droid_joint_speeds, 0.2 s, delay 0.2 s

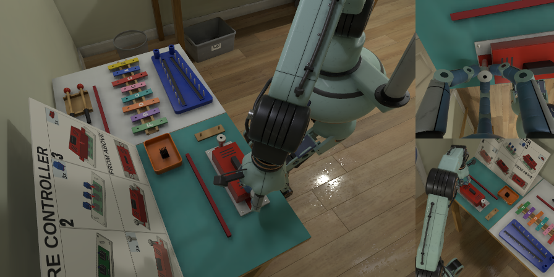R joints -41 30 89 -9 53 168, 394 355 868, 0 0 -100, -53 -85 0, 19, tips 0 -17 146, 16 8 146, -15 9 146. Torso joints 185. Camera 573 556 1420, -19 -56 -81, -94 33 -1

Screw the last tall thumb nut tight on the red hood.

[0.00, 0.00, 0.00, 0.00, 0.00, 0.00, 0.78, 0.000, -0.027, -0.002, 0.017, 0.014, -0.002, -0.020, 0.013, -0.001, 0.000]
